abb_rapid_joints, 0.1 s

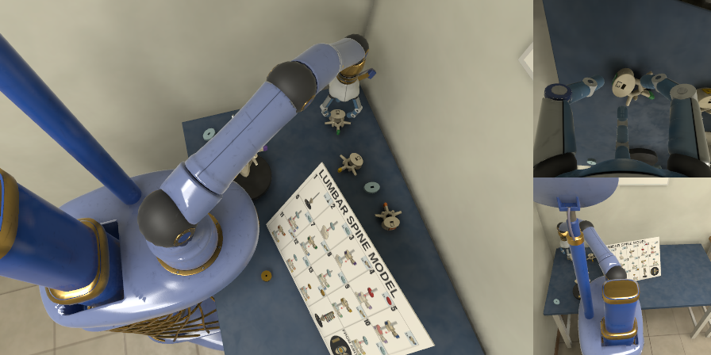R joints -27 67 14 58 -16 57 150, 567 341 51, 0 0 -100, -31 -95 0, 59, tips 0 -38 146, 33 19 146, -32 19 146. Torso joints 512. Base. Camera 207 -264 1001, 8 41 -91, 97 -25 -3
MoveAbsJ [-27.2,67.1,14.2,57.8,-15.7,56.9,149.8], vmax, fine, tool0;
g_MoveTo 58.9;
Set_thumb [0.0,-37.6,146.4];
Set_index [32.6,19.0,146.3];
Set_middle [-31.8,19.0,146.1];
Set_torso [511.5];
Set_base [0.0,0.0,0.0];

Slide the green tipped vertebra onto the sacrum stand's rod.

MoveAbsJ [-27.6,69.3,14.0,56.4,-15.9,56.2,148.9], vmax, fine, tool0;
g_MoveTo 59.3;
Set_thumb [0.0,-38.2,146.4];
Set_index [32.7,19.2,146.3];
Set_middle [-32.0,19.2,146.1];
Set_base [0.1,0.0,0.0];
